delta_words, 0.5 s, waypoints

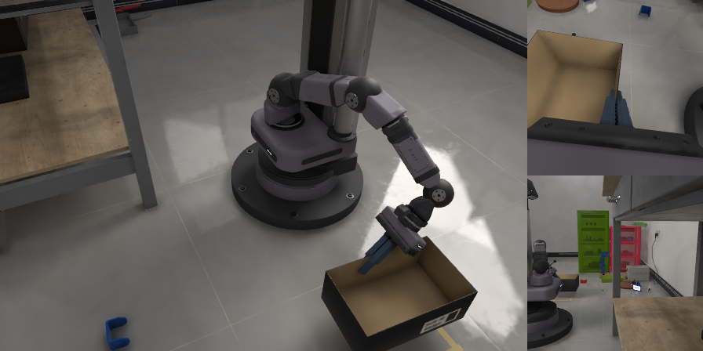R 263 928 700, -60 76 -24, -38 0 92, 2. Camera 1073, 0 66 76, 100 0 0

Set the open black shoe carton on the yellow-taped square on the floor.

R right 13 down 66 near 13 tipnear 1 ccw 3 close 2
